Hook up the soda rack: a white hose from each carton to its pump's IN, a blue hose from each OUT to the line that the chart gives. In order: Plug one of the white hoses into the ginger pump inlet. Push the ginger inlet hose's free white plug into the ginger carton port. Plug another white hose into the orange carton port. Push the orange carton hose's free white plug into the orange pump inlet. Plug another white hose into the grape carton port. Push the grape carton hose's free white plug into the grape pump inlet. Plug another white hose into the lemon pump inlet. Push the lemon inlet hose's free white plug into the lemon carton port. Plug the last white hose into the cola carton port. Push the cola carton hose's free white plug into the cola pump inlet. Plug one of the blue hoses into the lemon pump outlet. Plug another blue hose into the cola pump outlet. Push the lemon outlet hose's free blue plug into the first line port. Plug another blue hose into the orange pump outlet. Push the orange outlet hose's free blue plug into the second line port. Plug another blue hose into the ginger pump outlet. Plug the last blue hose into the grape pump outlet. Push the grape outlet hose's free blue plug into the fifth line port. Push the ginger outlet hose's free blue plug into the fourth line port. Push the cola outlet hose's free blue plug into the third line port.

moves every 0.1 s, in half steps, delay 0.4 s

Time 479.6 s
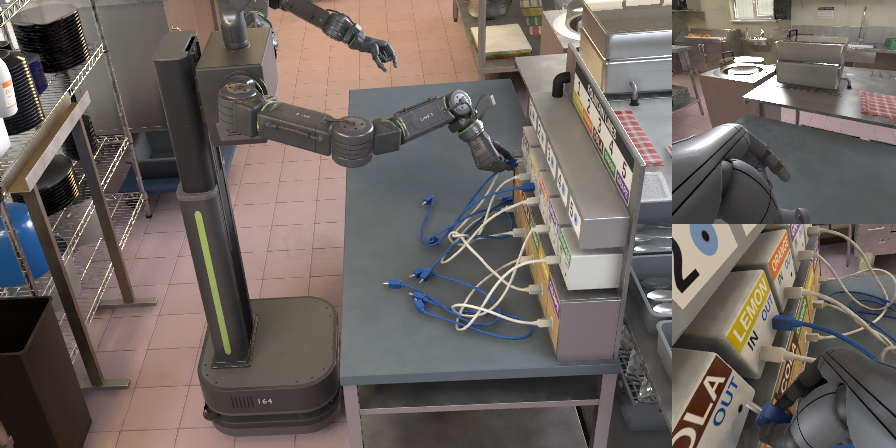C534 R585747671573563526497541409006t515525605i513549606m506538553r492537547l482535543e490708643 L519739820540576450422500437017t513481604i513440605m505463562r492466556l482467550e419682860

hold
hold
hold
hold
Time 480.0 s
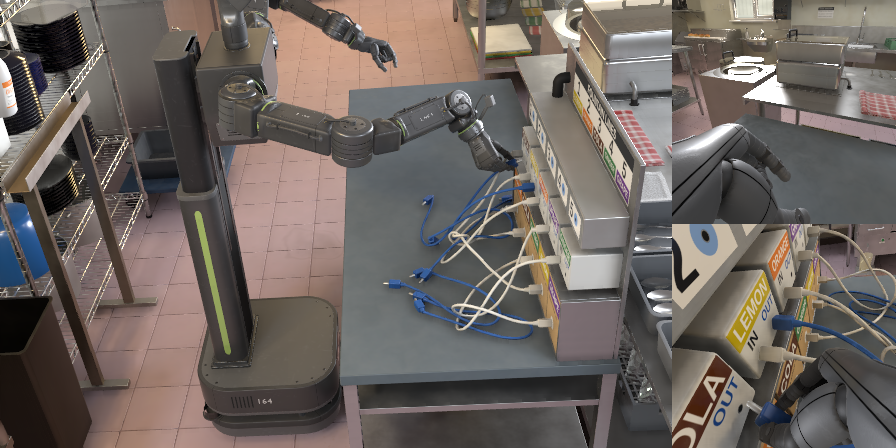C534 R585747671573563526497541409006t515525605i513549606m506538553r492537547l482535543e490708643 L519739820540576450422500437017t513481604i513440605m505463562r492466556l482467550e419682860

hold
hold
hold
Rt500516495
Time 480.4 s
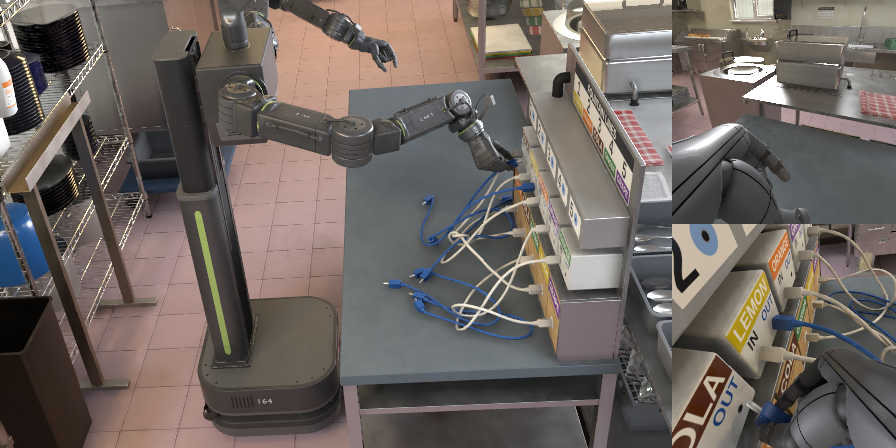C534 R585747671573563526497541409006t515525605i513549606m506538553r492537547l482535543e490708643 L519739820540576450422500437017t513481604i513440605m505463562r492466556l482467550e419682860

hold
hold
hold
hold
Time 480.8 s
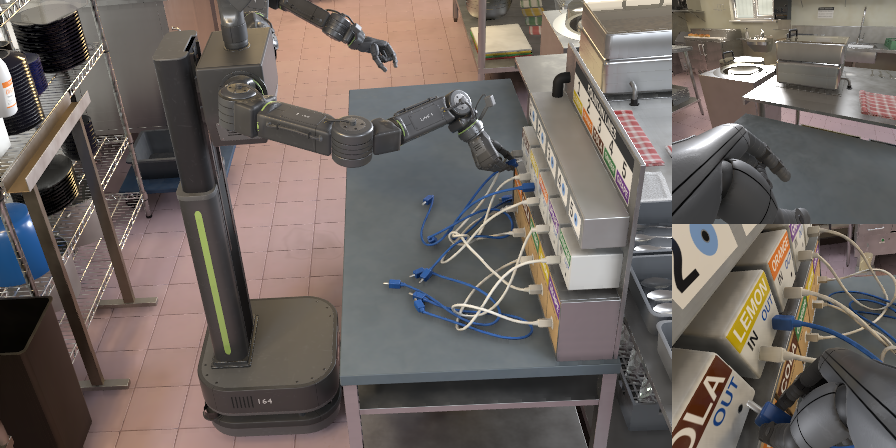C534 R585747671573563526497541409006t515525605i513549606m506538553r492537547l482535543e490708643 L519739820540576450422500437017t513481604i513440605m505463562r492466556l482467550e419682860

hold
hold
hold
hold
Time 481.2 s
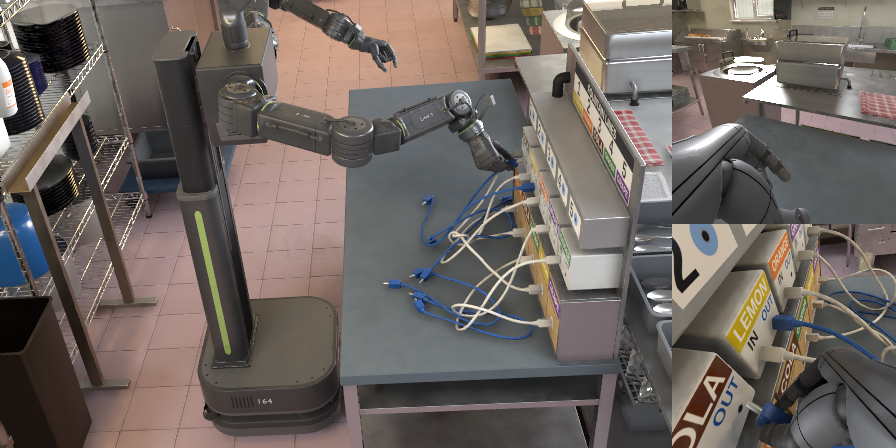C534 R585747671573563526497541409006t515525605i513549606m506538553r492537547l482535543e490708643 L519739820540576450422500437017t513481604i513440605m505463562r492466556l482467550e419682860

hold
hold
hold
hold
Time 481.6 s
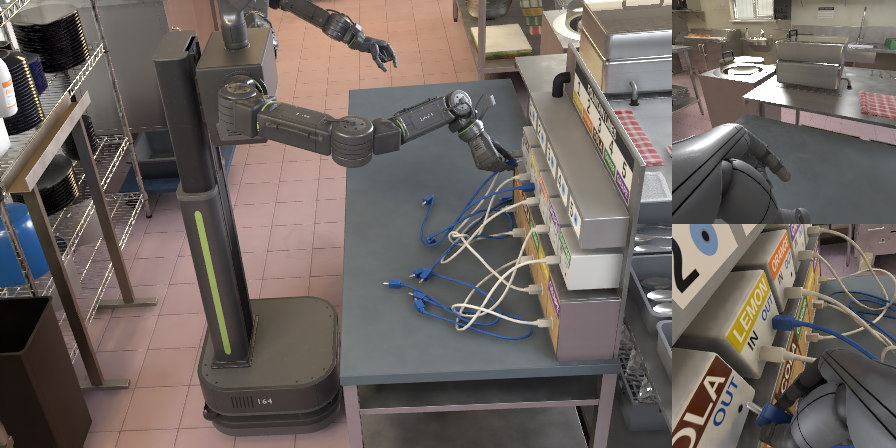C534 R585747671573563526497541409006t514525605i513549606m506538553r492537547l482535543e490708643 L519739820540576450422500437017t513481604i513440605m505463562r492466556l482467550e419682860

hold
hold
hold
hold
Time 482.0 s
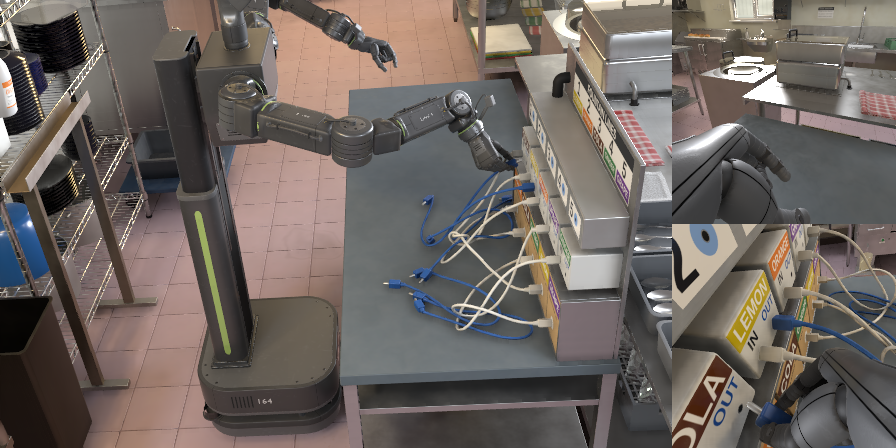C534 R585747671573563526497541409006t514525605i513549606m506538553r492537547l482535543e490708643 L519739820540576450422500437017t513481604i513440605m505463562r492466556l482467550e419682860

hold
hold
hold
hold
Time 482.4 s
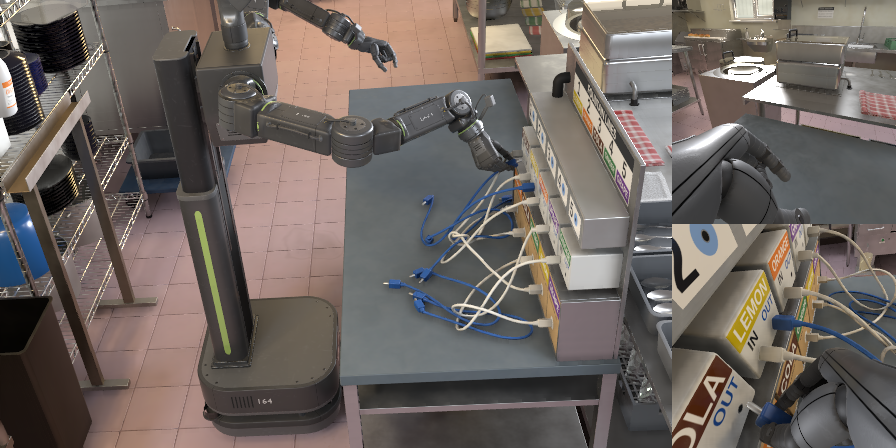C534 R585747671573563526497541409006t514525605i513549606m506538553r492537547l482535543e490708643 L519739820540576450422500437017t513481604i513440605m505463562r492466556l482467550e419682860

hold
hold
hold
hold
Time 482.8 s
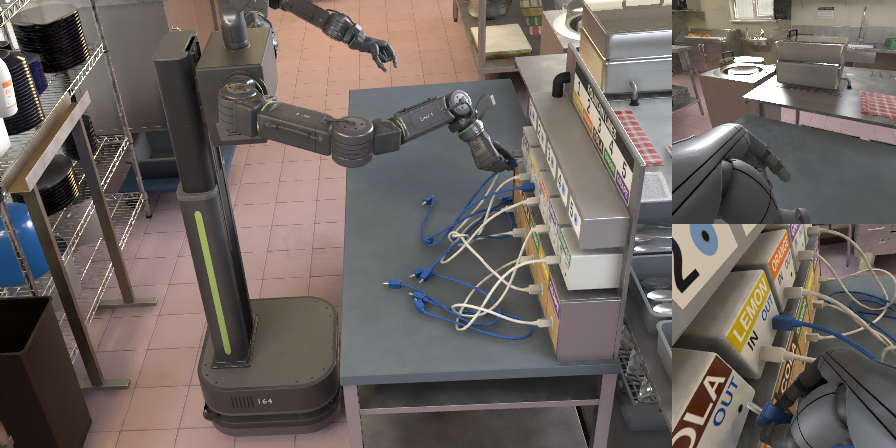C534 R585747671573563526497541409006t514525605i513549606m506538553r492537547l482535543e490708643 L519739820540576450422500437017t513481604i513440605m505463562r492466556l482467550e419682860

hold
hold
hold
hold
hold
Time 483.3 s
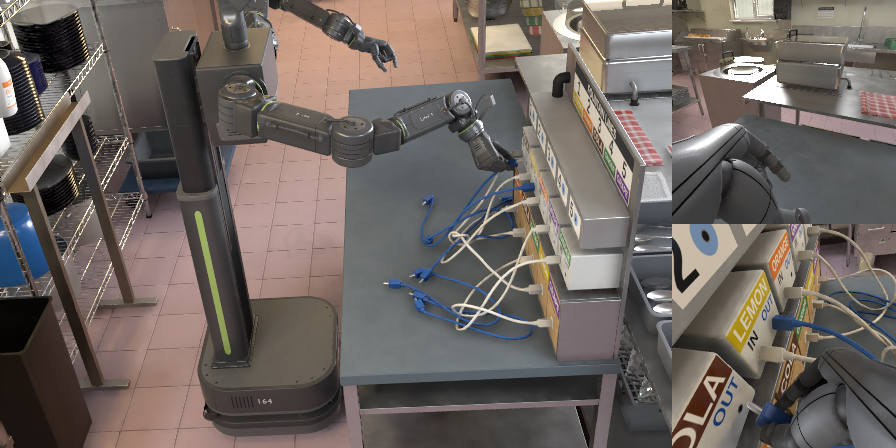C534 R585747671573563526497541409006t514525605i513549606m506538553r492537547l482535543e490708643 L519739820540576449422500437017t513481604i513440605m505463562r492466556l482467550e419682860

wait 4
R482498498e493494491
R462500500
R438504503500494500500
R420510507500486502500t502517494i503484493
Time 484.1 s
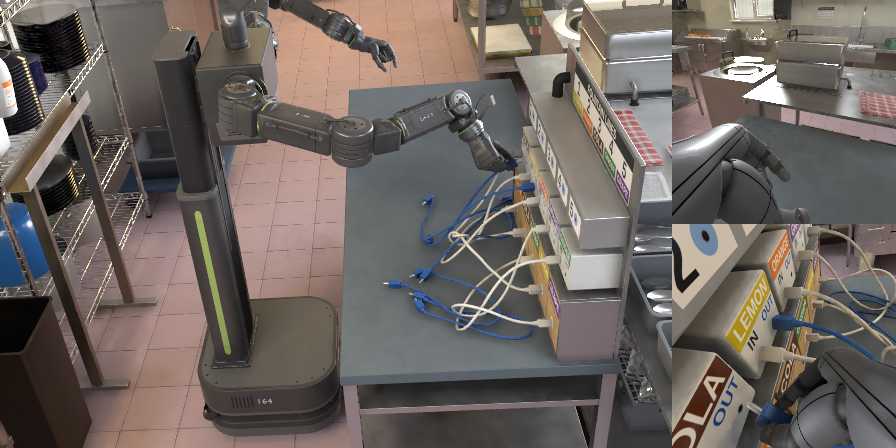C534 R585747671573563526497541409006t514525605i513549606m506538553r492537547l482535543e490708643 L519739820540576449422500437017t513481604i513440605m505463562r492466556l482467550e419682860

R413512512500476504500t502520493i503481492
R412516518501468506500t502523491i504478490e455500441
R414522524501462508500t503525490i503475487
R419524528501460508500t505527488i501472485
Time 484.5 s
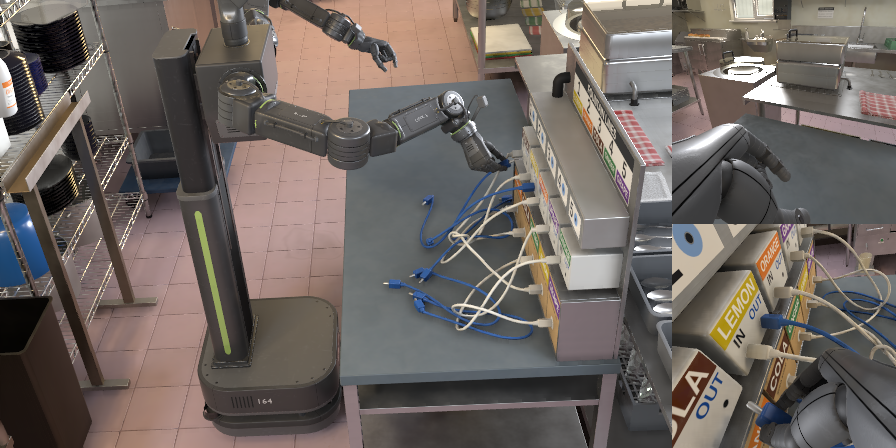C534 R579747672573563527498541409006t514525605i513549606m506538553r492537547l482535543e487707639 L519739820540576449422500437017t513481604i513440605m505463562r492466556l482467550e420681860

R429528530499458508500t506530486i505471483
R441532533497456506500i506471484
R456536533492456503500
R468538534490458499500t502529487
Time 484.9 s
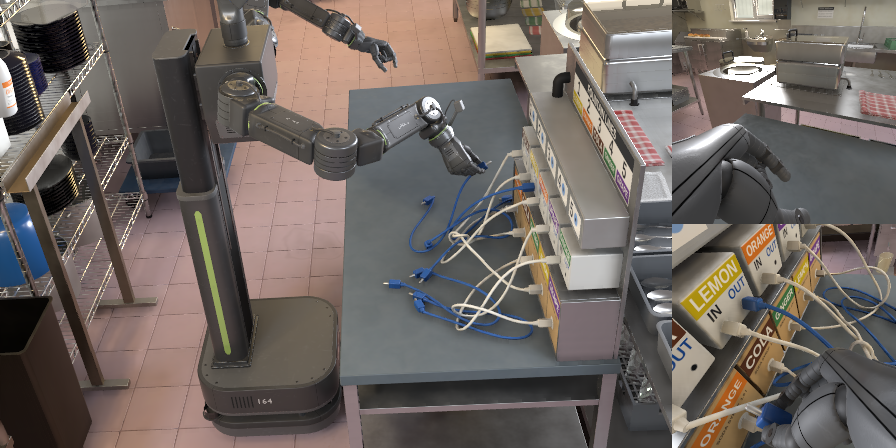C534 R565750675566565538512541410005t513526605i513549605m506538553r492537547l482535543e480708630 L519739820540576449422500437017t513481604i513440605m505463562r492466556l482467550e420681860

R478540537487458495500t500522492i504478490
R484540538485458494500t499514496i503485495m500500499e500508504
R486542536483458494500i503485494
R486540534483458494500
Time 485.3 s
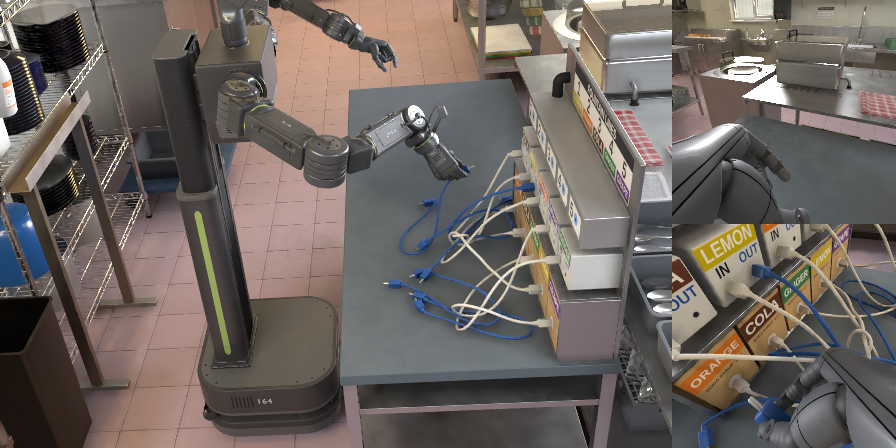C534 R556755681553568550531539414004t517526605i513549605m506538553r492537547l482535543e475709625 L519739820540576449422500437017t513481604i513440605m505463562r492466556l482467550e420681860

R486540534483460494500t500518494i501481492
R486540534483460494500t501516495i500485494
R488540536483460494500t502516495i497484493
R490540535485458494500t506516495i496484493
